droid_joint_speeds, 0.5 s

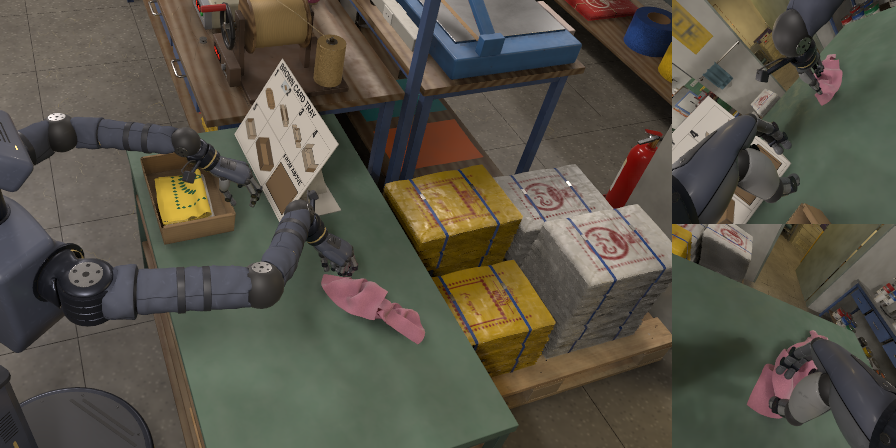R joints 89 52 -105 74 54 -76 98, 631 -479 895, 1 -2 -100, 41 -91 3, 32, tips 15 24 124, 24 70 126, 7 71 125, -10 40 65, -22 40 58. L joints 83 1 -82 68 74 -45 8, 603 -193 992, 11 -18 -98, -49 84 -21, 35, tips 15 -22 124, 24 -72 126, 6 -72 125, -10 -40 66, -22 -39 60. Torso joints 678. Base. Camera -447 -963 2270, 63 30 -72, 52 -85 11

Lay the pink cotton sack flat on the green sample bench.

[-0.12, -0.19, 0.02, -0.27, 0.03, -0.09, 0.22, 0.63, 0.000, -0.002, 0.000, 0.000, 0.000, 0.000, 0.000, 0.000, 0.000, 0.000, 0.000, 0.000, 0.002, -0.002, 0.002, -0.01, 0.00, 0.00, 0.00, -0.01, 0.01, 0.00, 0.63, 0.000, 0.000, 0.000, 0.000, 0.000, 0.000, 0.000, 0.000, 0.000, 0.000, 0.000, 0.000, 0.000, 0.000, 0.000, 0.005, 0.000, 0.000, 0.000]
